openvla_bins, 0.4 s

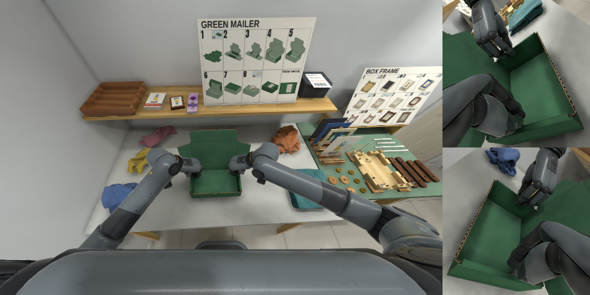R 71 123 701, 5 54 84, -96 -20 18, 0, tips 16 46 122, 24 54 125, 6 52 124, -13 50 119. L -125 134 698, -5 55 83, -94 26 -23, 0, tips 16 -46 122, 24 -54 125, 6 -51 125, -13 -51 121. Base. Head 0 53. Camera 715, 0 -60 -80

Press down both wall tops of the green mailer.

129 120 114 131 144 142 0 129 132 126 128 127 126 128 127 127 128 127 127 126 119 114 128 112 114 0 128 131 129 129 126 129 128 127 128 128 128 128 128 128 128 128 128
